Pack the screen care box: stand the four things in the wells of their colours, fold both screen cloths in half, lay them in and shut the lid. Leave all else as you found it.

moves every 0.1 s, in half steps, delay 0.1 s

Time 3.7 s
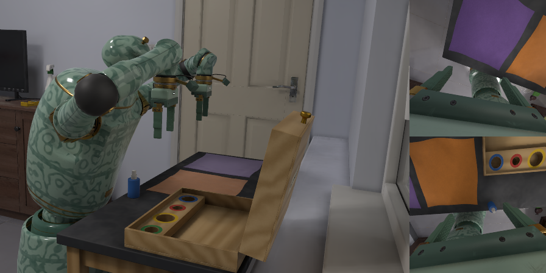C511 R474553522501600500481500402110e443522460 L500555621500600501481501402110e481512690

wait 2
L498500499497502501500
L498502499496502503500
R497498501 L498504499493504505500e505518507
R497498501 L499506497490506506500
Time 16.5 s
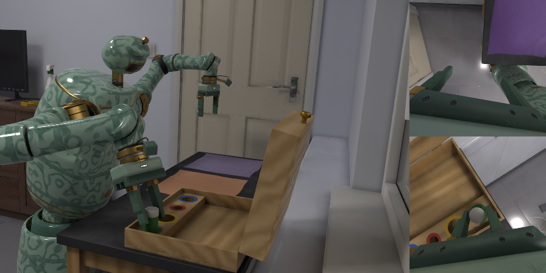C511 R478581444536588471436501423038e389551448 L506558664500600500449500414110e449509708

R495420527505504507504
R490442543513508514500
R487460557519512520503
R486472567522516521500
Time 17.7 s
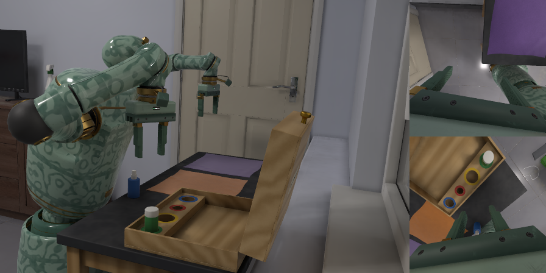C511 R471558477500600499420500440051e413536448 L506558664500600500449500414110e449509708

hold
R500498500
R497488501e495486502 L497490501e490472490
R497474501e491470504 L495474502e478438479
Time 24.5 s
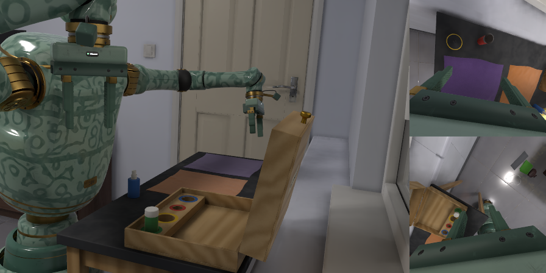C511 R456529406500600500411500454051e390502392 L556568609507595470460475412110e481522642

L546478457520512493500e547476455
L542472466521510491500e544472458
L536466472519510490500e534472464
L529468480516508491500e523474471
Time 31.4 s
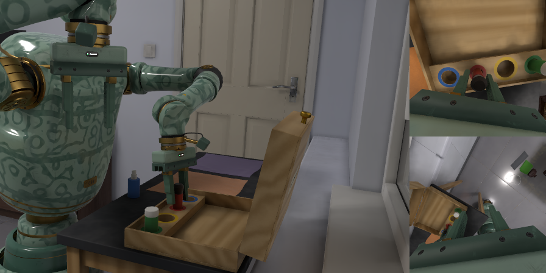C511 R456529406500600500411500454051e390502392 L490589479513599489436500423036e504517552

hold
hold
hold
hold
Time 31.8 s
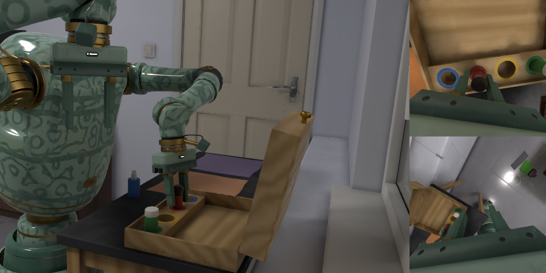C511 R456529406500600500411500454051e390502392 L490589479513598489436500423036e504517552

hold
L499454502
L503412504
L511400517500498500500
L521416537500496500503
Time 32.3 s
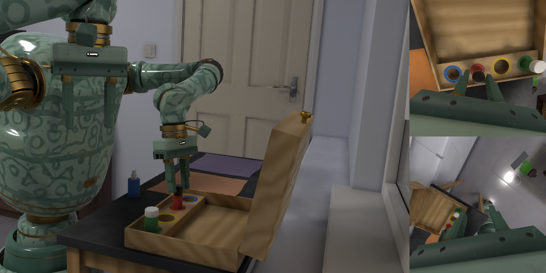C511 R456529406500600500411500454051e390502392 L491573481513598489436500423036e504508555

L536448563500494500500
L548480583502492501500
L553500595502490501500
L555504596500490500503
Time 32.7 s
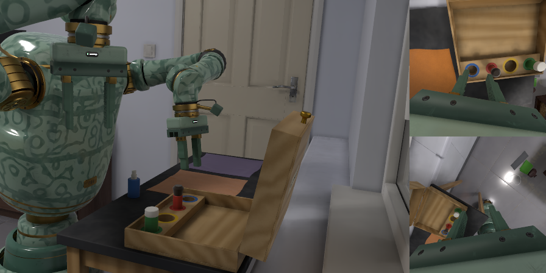C511 R456529406500600500411500454051e390502392 L499569495514598489440499420039e507503572

L553504595500490500500
L555504596503490499500
L555504596503490499500
L555504596503490499504
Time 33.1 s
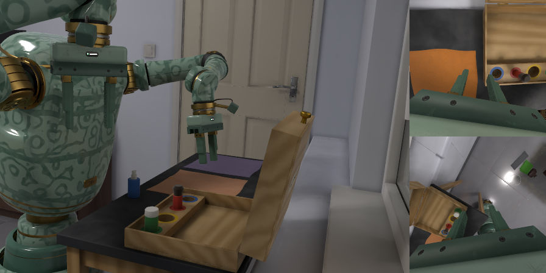C511 R456529406500600500411500454051e390502392 L510570515514598490446500416042e507505592

L555504596500488500500
L553504595500490500500
L554504593503490499500
L555504594503490499503
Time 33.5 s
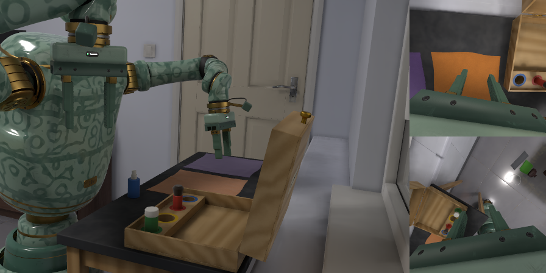C511 R456529406500600500411500454051e390502392 L522571535515599491452499412046e503508611

L555502594501490498500
L555502596501490498500
L553504595503490499500
L554504593502488501504
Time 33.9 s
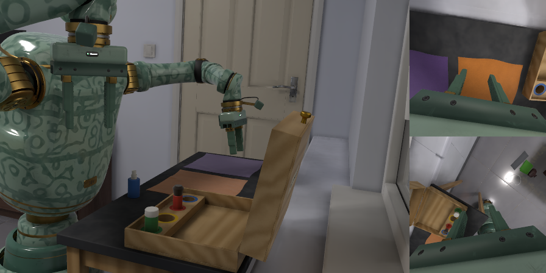C511 R456529406500600500411500454051e390502392 L533572555515599493458500409049e495512626

L554504593501488498500
L555502594501490498500
L553502595501490498500
L553504595503490499504
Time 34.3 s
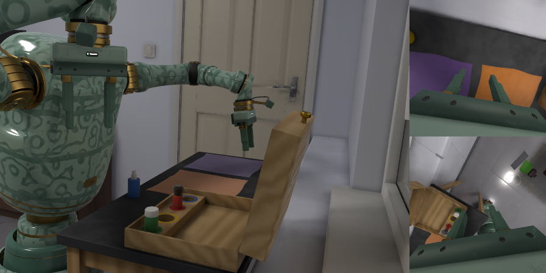C511 R456529406500600500411500454051e390502392 L544572575516599493465499406053e489515634

L553504595503490499500
L555502594501490498500
L555504594501490498500
L554504593501490498503
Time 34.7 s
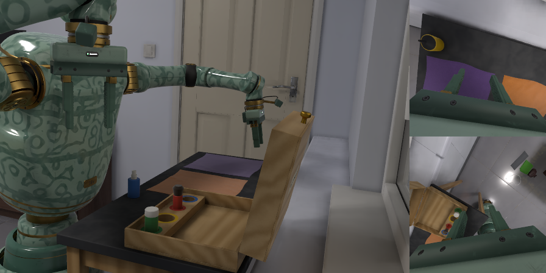C511 R456529406500600500411500454051e390502392 L555573594516599495472499404057e486517638

L554502593501490498500
L552502592503490499500
L548502583503490499500
L541502570501492498500e515498485
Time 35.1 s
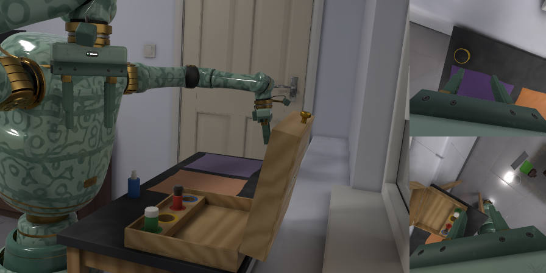C511 R456529406500600500411500454051e390502392 L566574613516599496479500402060e487518636

L527502547501494498500e514494487
L516498525
L507498508
hold
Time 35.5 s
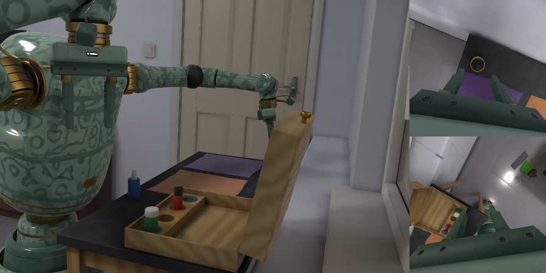C511 R456529406500600500411500454051e390502392 L570574620517599497481500402060e489517634

hold
hold
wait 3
L498496499
hold
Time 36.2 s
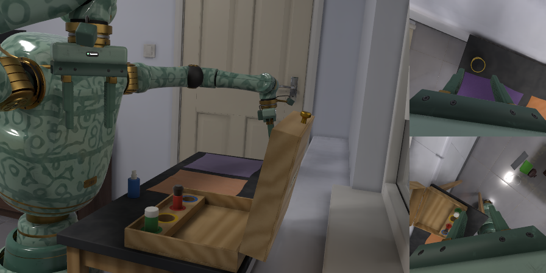C511 R456529406500600500411500454051e390502392 L570574620517598497481500402060e489517634

L500498500
hold
hold
L510536499
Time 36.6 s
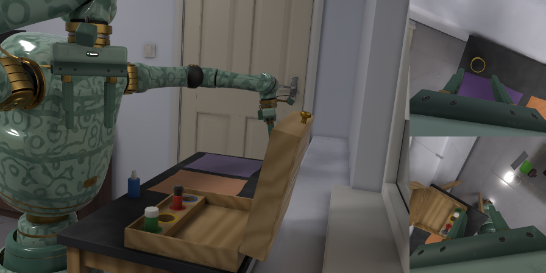C511 R456529406500600500411500454051e390502392 L570574620517598497481500402060e489517634

L523570496
L523582496
L513566498
L502536501
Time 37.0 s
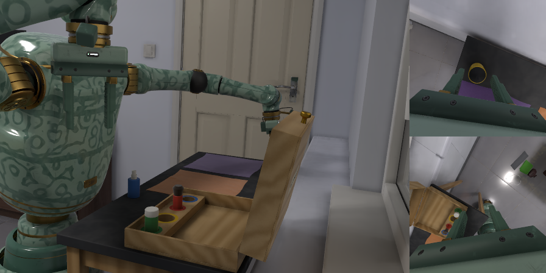C511 R456529406500600500411500454051e390502392 L574589619517599497481500402060e493523629

L497512501
hold
L500500500500500500460
L500500500500500500460
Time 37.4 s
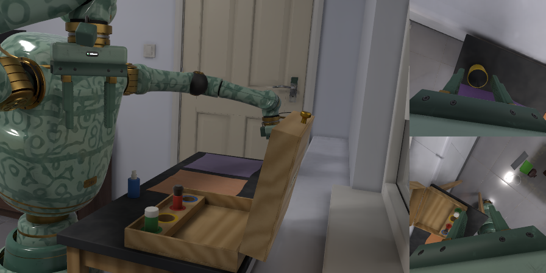C511 R456529406500600500411500454051e390502392 L574591619517598497482500402055e493524629

L500498500500500500460
L498498499500500500490
L500492500500500500490
L500454500500500500490
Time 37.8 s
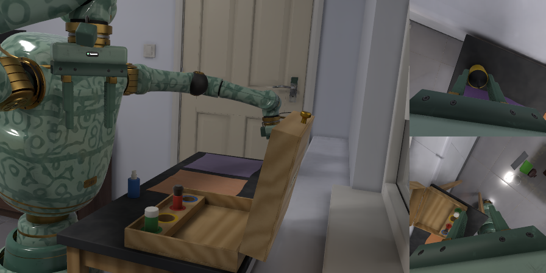C511 R456529406500600500411500454051e390502392 L574589619517599497481500402040e493523629

L500412500
L498388499
L493390492
L480412466500502500500e489464512
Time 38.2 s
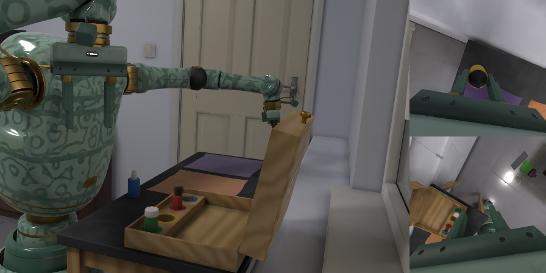C511 R456529406500600500411500454051e390502392 L573568618517598497481500402040e492517631

L463436434500506500500e484470516
L450466413499508502500e484482516
L443486405499510502500
L442500402499510502500
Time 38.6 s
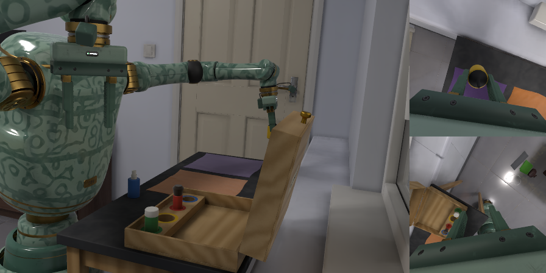C511 R456529406500600500411500454051e390502392 L563562600518598496476501403040e489513634

L442502402499510502500
L440500401496510503500
L440500401496510503500
L440500401499510502500
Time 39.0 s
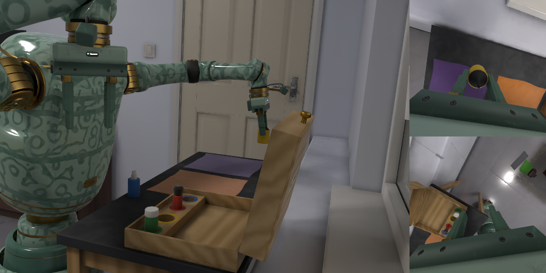C511 R456529406500600500411500454051e390502392 L553562583517598495470500405040e489512634

L440502401499510502500
L440500401499510502500e521480470
L440500401499510502500
L442500402499510502500
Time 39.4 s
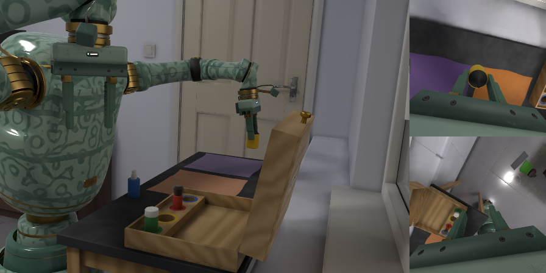C511 R456529406500600500411500454051e390502392 L541562562516598494464501407040e494509627

L442502402499510502500
L442502402497510501500
L441500404497510501500
L441500404499510502500
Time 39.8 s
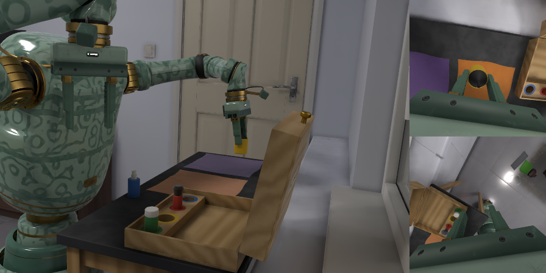C511 R456529406500600500411500454051e390502392 L530563542516599493457500410040e500506615

L441498404499508502500
L441500404498508499500
L443500405498510499500
L443500405499510502500
